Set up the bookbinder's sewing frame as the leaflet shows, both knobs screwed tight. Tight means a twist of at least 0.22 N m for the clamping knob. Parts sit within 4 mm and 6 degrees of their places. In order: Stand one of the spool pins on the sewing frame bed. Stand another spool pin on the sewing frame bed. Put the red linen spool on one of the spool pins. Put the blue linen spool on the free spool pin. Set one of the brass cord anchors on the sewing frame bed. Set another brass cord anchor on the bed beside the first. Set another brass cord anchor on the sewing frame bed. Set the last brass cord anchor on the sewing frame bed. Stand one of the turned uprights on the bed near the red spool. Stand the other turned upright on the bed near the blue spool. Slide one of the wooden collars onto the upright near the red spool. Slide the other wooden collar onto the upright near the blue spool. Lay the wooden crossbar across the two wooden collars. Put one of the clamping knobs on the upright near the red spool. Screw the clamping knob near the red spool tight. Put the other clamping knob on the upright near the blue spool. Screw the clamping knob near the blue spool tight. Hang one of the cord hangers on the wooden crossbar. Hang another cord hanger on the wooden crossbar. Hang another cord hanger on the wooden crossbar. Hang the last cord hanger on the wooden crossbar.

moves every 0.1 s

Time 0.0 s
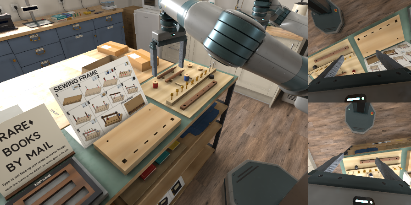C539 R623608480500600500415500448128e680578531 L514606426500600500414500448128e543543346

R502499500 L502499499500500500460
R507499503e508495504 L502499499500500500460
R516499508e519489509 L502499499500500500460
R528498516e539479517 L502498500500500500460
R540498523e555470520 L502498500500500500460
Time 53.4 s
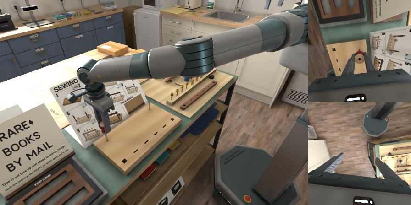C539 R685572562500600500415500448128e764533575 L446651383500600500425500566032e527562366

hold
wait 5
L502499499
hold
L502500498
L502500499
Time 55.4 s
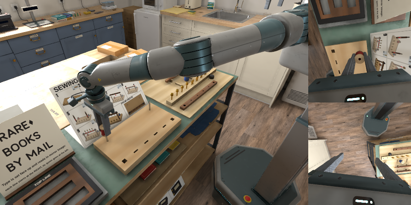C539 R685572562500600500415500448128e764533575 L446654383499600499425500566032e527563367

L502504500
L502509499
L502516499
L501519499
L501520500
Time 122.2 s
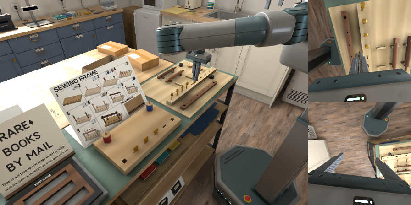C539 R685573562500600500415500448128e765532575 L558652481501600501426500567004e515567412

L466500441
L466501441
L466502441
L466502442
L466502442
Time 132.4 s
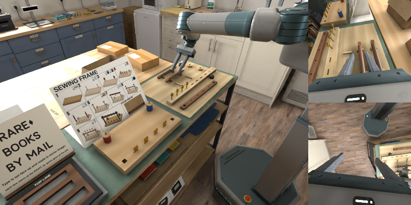C539 R685573562500600500415500448128e765532575 L534660524453571448426500567041e542573487

hold
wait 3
L499499499
L498499498
hold
hold
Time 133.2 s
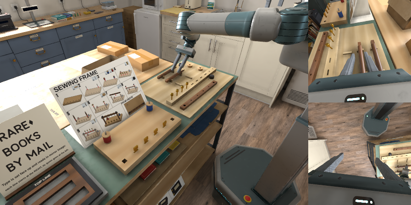C539 R685573562500600500415500448128e765532575 L534660523453571448426501567038e542573486

hold
hold
hold
L500500498
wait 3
L499506501
L499513502500500501500
L499520502
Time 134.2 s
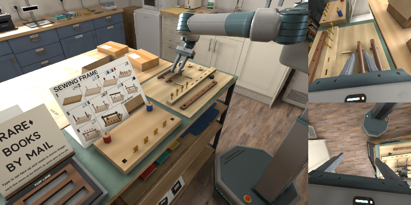C539 R685573562500600500415500448128e765532575 L534663524453571447426500567038e543574487

L499522500
L499521500
L500518499
L500512499
hold
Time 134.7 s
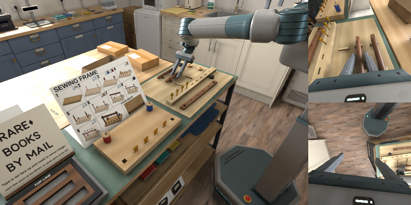C539 R685573562500600500415500448128e765532575 L533671524452570447426500567038e545580488

hold
L500499499501500500462
hold
hold
hold
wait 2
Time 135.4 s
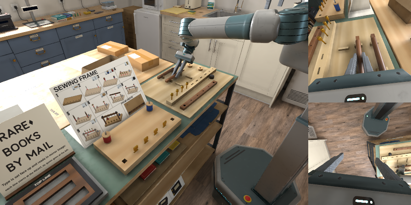C539 R685573562500600500415500448128e765532575 L534671524452571448426500567020e545581488

L500488499500500500500e500491502
L499476498
L497465490503498500500
L494462480507495500500
L488465464510492501500
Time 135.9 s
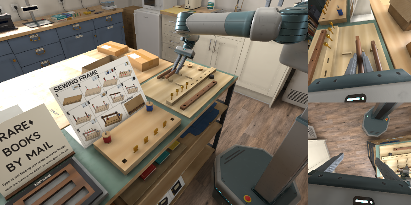C539 R685573563500600500415500448128e765532575 L532660521453573450424496565020e540573484

L483470451513490501500
L480476442514488501500e457475432
L479479439516487501500
L479481439516486501500
L479481439517486501500
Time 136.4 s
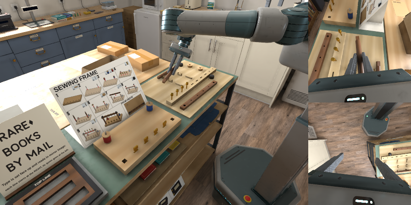C539 R685573562500600500415500448128e765532575 L523650497460583461414481548020e522562454

L479481439517487501500
L479481440517487501500
L478481439517487501500
L478481440517487501500
L478481440517487501500
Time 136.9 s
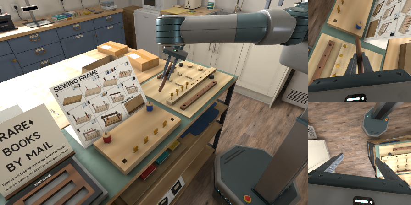C539 R685573562500600500415500448128e764533575 L513643471465591477408470524020e515559412

L478481440517487502500
L478482440517487502500
L477484439517487502500
L476487439517487502500
L477489439517487502500
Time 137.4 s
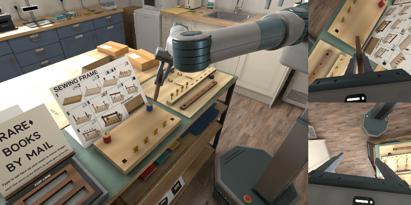C539 R685572562500600500415500448128e764533575 L503636445466594494406465497020e526560369

L477492439518487502500e554513420
L477494440518486502500e558516426
L477496439518486502500e562520433
L477497439518486502500
L476498438518487502500
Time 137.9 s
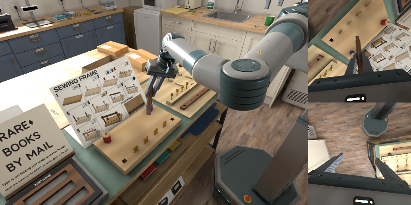C539 R685572562500600500415500448128e764532575 L492634419463592512410468469020e551567336

L475498437518487502500e560519458
L475497437518487503500e558521465
L476496438518486503500e552522473
L476496438518486503500e547521479
L477497438517487502500e540522485
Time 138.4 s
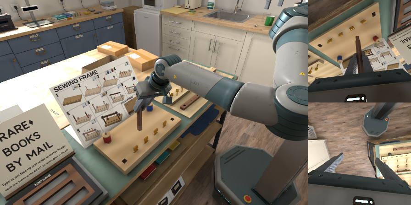C539 R685572562500600500415500448128e764533575 L481634392457585529420478445020e575575321

L476497438516488502500e533522490
L476498438515489502500e526521494
L477500439515488502500e520523498
L478504442516487502500e516526501
L481512451516487502500e512529504
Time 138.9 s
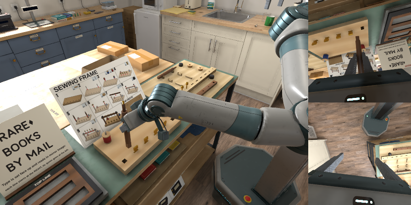C539 R685572562500600500415500448128e764533575 L470634366449576540431492428020e586585319

L485519460514489502500e507531507
L490523474509492502500e504525507
L495522485e502519506
L499515494e500509503
hold
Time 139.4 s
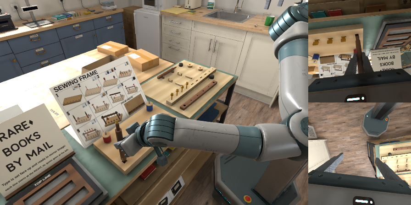C539 R685573562500600500415500448128e764533575 L466643358444571544438499422020e588595321

L502501499500500500500
hold
hold
L501498500
hold
hold
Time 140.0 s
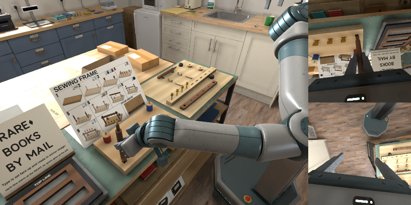C539 R685572562500600500415500448128e764533575 L466643358444571544438499422020e588595321

L502497501
L503497501
hold
L502498500
hold
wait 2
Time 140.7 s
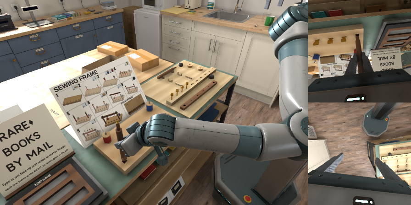C539 R685572562500600500415500448128e764533575 L466643358444571544438499422020e588595321

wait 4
L502499499
hold
hold
hold
L502501499501500500500
L502504499501501499500
hold
L501501499
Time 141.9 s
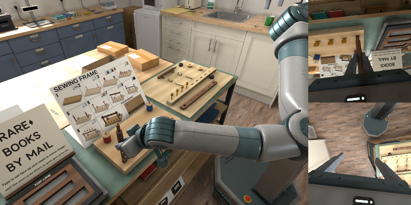C539 R685572562500600500415500448128e764533575 L466645358445571545437501422020e588596321

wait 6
L501499500
hold
L500500500
L501501500
L501501500
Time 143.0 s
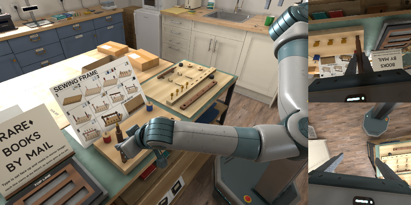C539 R685572562500600500415500448128e764533575 L466645358446571545437501422020e588596322

L501501499
L502501499
L502502499
L502503500
L502504500
